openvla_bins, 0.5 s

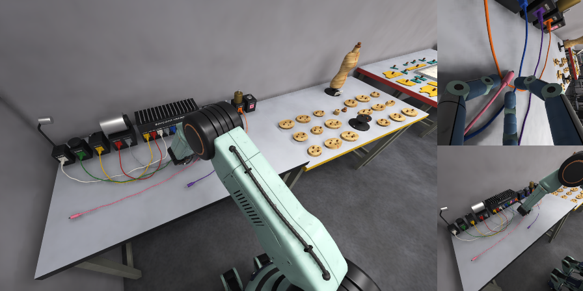R -30 -15 885, 50 -19 84, 85 -7 -52, 21, tips 0 -25 147, 13 8 147, -14 8 147. Base. Camera 681, 0 -67 -75

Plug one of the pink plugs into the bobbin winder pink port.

128 128 128 128 128 128 28 128 137 128 130 129 128 130 127 128 128 128 128
